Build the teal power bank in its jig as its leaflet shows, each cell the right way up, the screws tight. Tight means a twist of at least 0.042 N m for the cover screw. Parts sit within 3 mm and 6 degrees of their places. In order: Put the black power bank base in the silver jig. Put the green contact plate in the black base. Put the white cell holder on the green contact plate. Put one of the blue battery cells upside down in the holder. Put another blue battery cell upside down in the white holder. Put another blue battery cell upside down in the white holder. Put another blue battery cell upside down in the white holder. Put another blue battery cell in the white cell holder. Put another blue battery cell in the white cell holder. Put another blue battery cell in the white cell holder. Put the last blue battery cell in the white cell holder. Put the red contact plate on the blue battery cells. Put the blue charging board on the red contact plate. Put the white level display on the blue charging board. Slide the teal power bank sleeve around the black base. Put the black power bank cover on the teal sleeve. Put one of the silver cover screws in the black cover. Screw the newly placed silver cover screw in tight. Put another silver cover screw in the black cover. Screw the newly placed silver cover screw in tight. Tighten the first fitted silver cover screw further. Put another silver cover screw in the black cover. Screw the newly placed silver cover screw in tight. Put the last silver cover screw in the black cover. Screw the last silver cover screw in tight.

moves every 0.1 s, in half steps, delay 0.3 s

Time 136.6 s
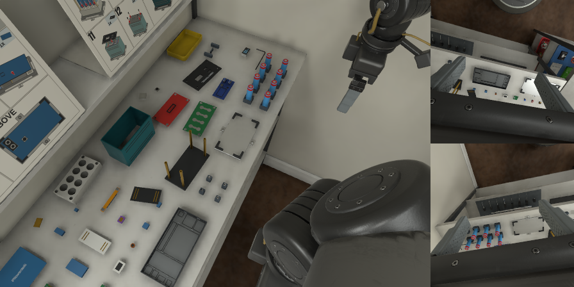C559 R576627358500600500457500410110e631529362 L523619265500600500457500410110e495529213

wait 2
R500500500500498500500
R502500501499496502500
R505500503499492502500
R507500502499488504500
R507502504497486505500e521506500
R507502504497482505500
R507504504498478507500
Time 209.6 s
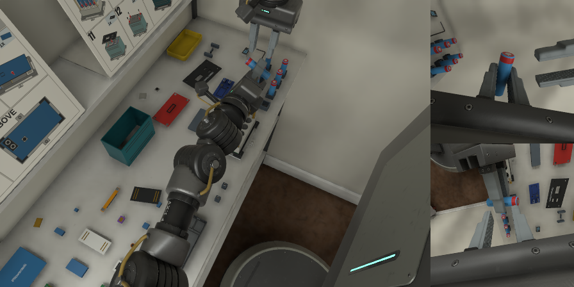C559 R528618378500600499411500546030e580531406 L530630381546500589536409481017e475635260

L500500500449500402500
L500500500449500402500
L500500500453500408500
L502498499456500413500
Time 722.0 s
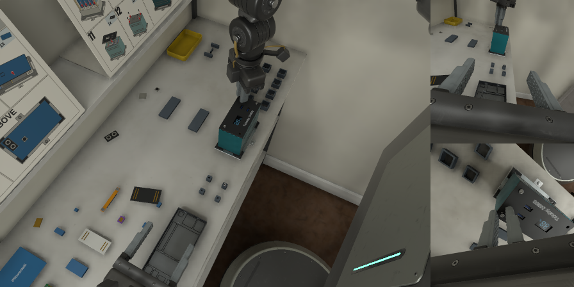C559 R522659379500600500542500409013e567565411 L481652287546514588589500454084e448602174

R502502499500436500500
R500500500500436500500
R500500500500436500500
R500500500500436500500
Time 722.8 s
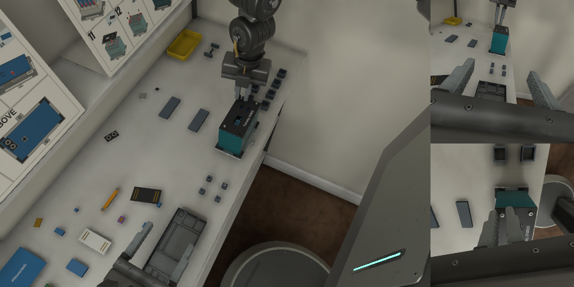C559 R522659380500600500598500480013e567564411 L481652287546514588589500454084e448602174

R500498500501438502500
R500500500501436502500
R500500500500436500500
R500500500500436500500
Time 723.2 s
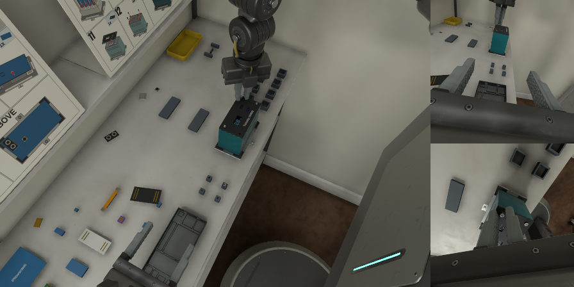C559 R522659380500600500597500525013e567564411 L481652287546514588589500454084e448602174

R500500500500436500500
R502500499500436500500
R502500499500436500500
R500500500500436500500
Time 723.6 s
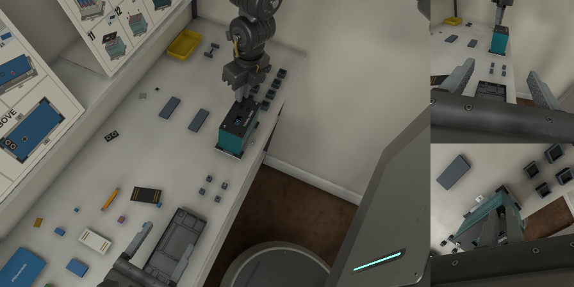C559 R522659380499600500575500566013e567563411 L481652287546514588589500454084e448602174

R500500500500436500500
R500500500500436500500
R500500500500436500500
R500498500500446500500
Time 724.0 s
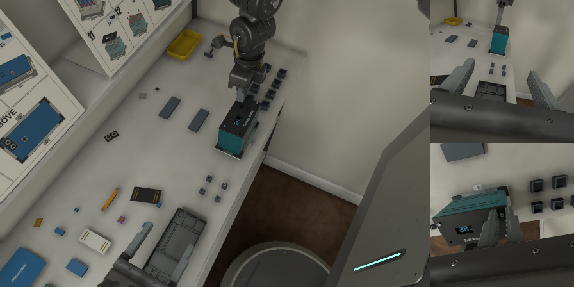C559 R522659379500600500537500593013e567563411 L481652287546514588589500454084e448602174

R500498500500470500500
hold
hold
hold
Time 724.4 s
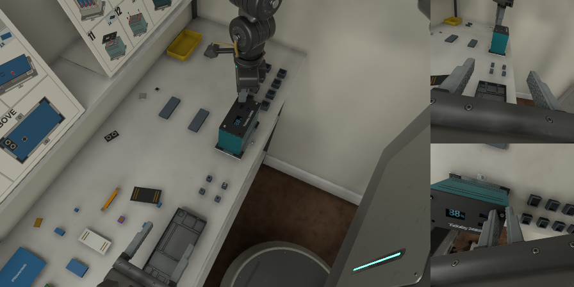C559 R522658379500600500497500600013e566562410 L481652287546514588589500454084e448602174

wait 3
R502500499500500500496
hold
R500500500500500500497
hold
R500500500
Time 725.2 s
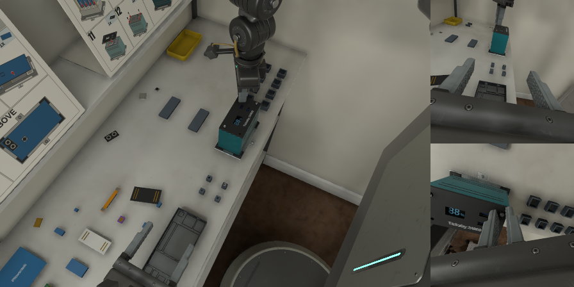C559 R522658379500600500496500600009e566562410 L481652287546514588589500454084e448602174

hold
R500500500500500500497
hold
R500500500500500500505
hold
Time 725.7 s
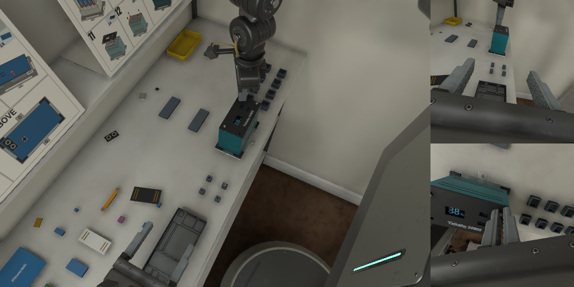C559 R522659379500600500496500600006e566562410 L481652287546514588589500454084e448602174

hold
hold
hold
hold
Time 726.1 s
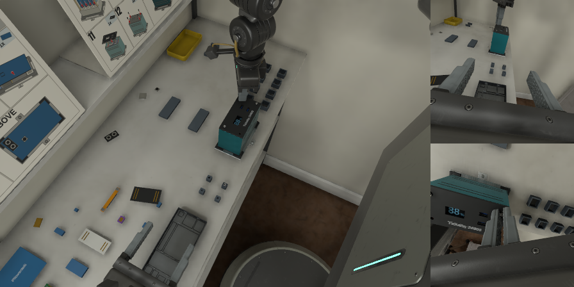C559 R522659379500600500496500600006e566562410 L481652287546514588589500454084e448602174

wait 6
R500500500500512500500
R500500500500542500500
R500500500500568500500
R500500500500578500500
R500500500500578500500
R500500500500580500500
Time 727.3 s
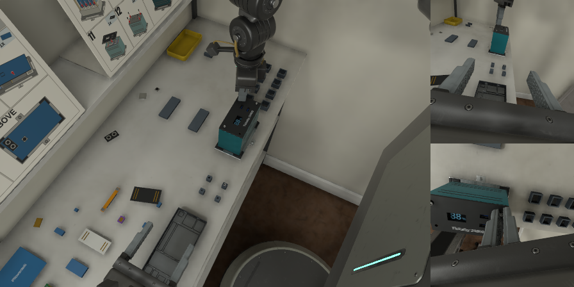C559 R522659379500600500516500599006e566563411 L481652287546514588589500454084e448602174

R500500500500580500500
R500500500500580500500
R500500500500580500500
R500500500500580500500
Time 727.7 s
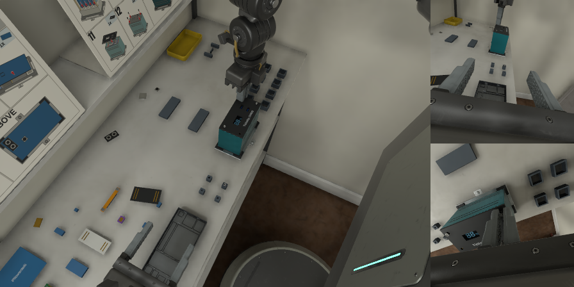C559 R522659379500600500567500574006e567565411 L481652287546514588589500454084e448602174

R500500500500580500500
R500500500500580500500
R500500500500580500500
R501500502500580500500
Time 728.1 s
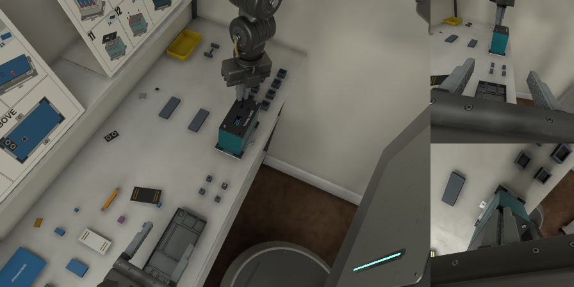C559 R522659379500600500597500525006e568567411 L481652287546514588589500454084e448602174

R501500502500580500500
R501500502500580500500
R500500500500580500500
R500500500500580500500
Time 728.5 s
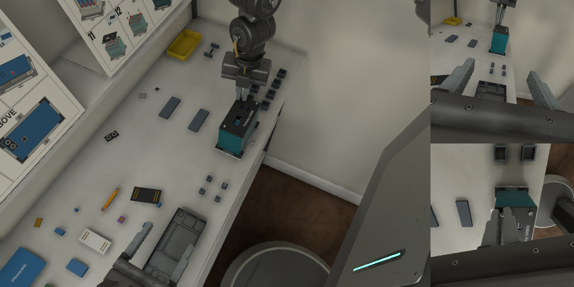C559 R522659379500600500595500468006e568569411 L481652287546514588589500454084e448602174

R500500500500580500500
R500500500500580500500
R500500500500580500500
R500500500500580500500
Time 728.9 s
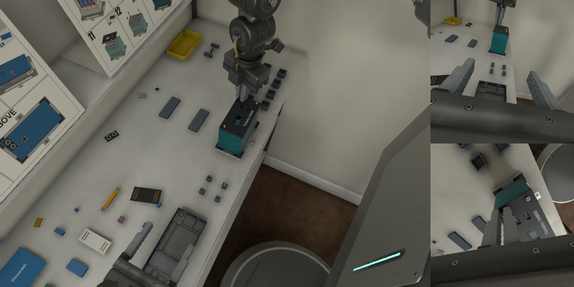C559 R522659379500600500562500421006e569571411 L481652287546514588589500454084e448602174

R500500500500580500500
R500500500500582500500
R500500500500568500500
R500500500500538500500
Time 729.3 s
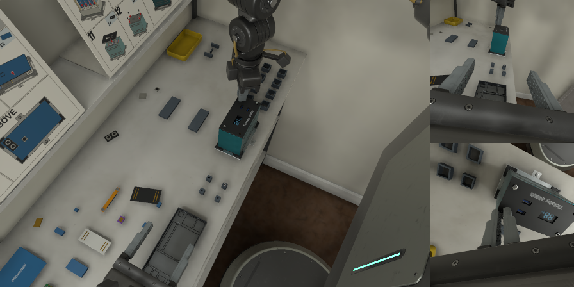C559 R522659379500600500509500400006e569573411 L481652287546514588589500454084e448602174

hold
hold
R500500500500500500515
R500500500500500500507
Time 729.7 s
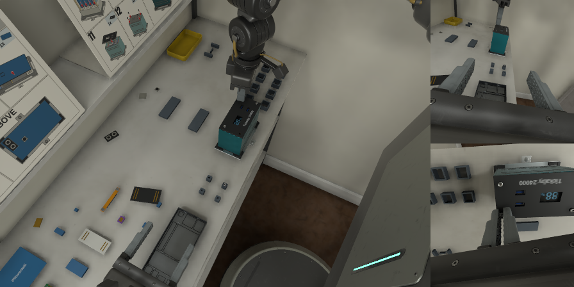C559 R522659379500600500470500405006e569574411 L481652287546514588589500454084e448602174

hold
hold
hold
hold
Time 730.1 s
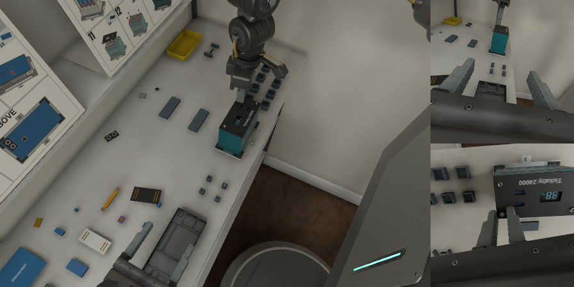C559 R521659379500600500470500405020e569574411 L481652287546514588589500454084e448602174

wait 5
R500500500500490500500
R500500500500466500500
R502500499500446500500
R502500499500438500500
R500498500500436500500
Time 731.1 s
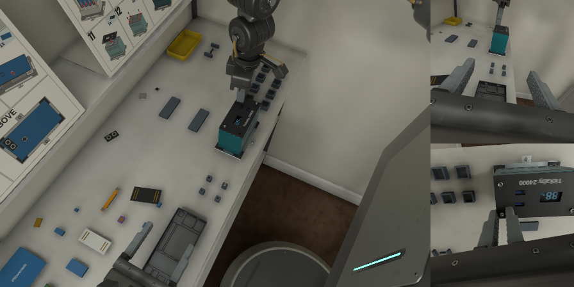C559 R521659379500600500472500404013e569574411 L481652287546514588589500454084e448602174

R500498500500436500500
R500500500500436500500
R500500500500436500500
R500500500500436500500
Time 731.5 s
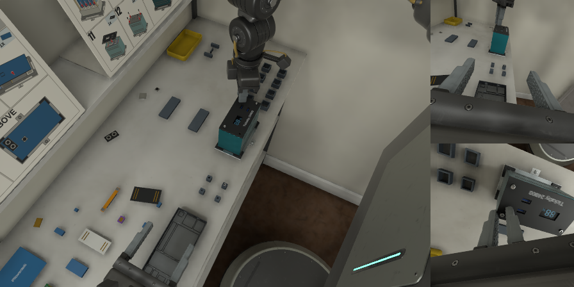C559 R522659379500600500514500401013e569574411 L481652287546514588589500454084e448602174

R500500500500436500500
R500500500500436500500
R501500502500436500500
R502500501500436500500
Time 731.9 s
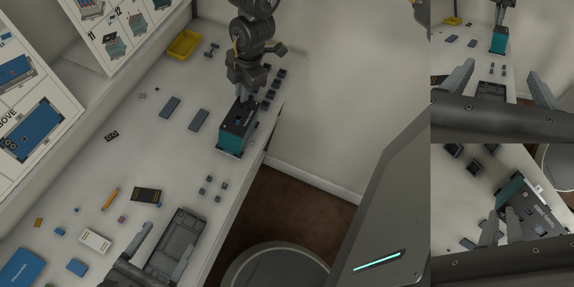C559 R522659379500600500557500418013e569574411 L481652287546514588589500454084e448602174

R502500499500436500500
R501500498500436500500
R499500498500436500500
R500500500500438500500
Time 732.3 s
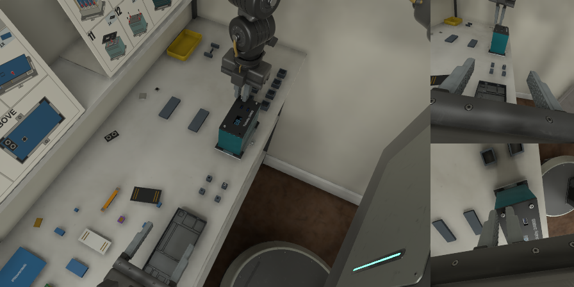C559 R522659380500600500588500452013e569573411 L481652287546514588589500454084e448602174

R500498500500436500500
R500498500500436500500
R500500500500436500500
R500500500500436500500
